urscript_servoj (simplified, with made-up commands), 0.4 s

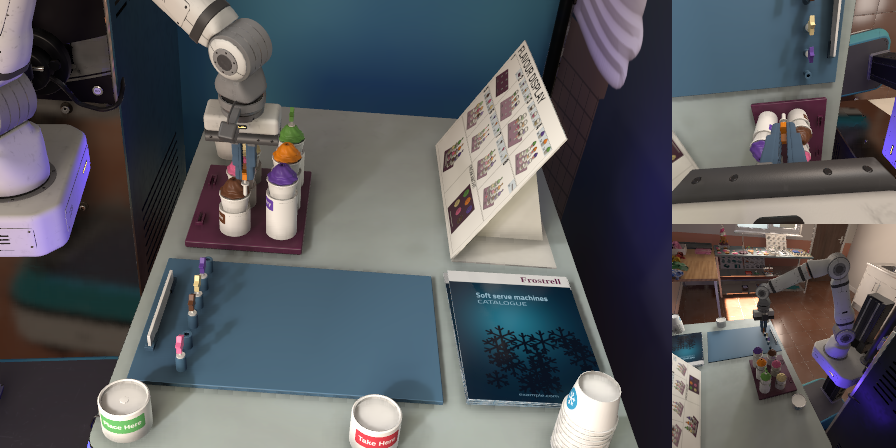R joints 29 18 105 11 61 -117, 493 -201 200, 2 17 -98, -99 14 0, 7. Torso joints 501. Camera 495 -1275 853, 11 81 -57, 99 -10 6
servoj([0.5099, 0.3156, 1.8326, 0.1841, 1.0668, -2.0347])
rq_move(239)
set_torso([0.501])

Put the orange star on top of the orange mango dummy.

servoj([0.3003, 0.2989, 1.8031, 0.2015, 1.0789, -1.8291])
rq_move(255)
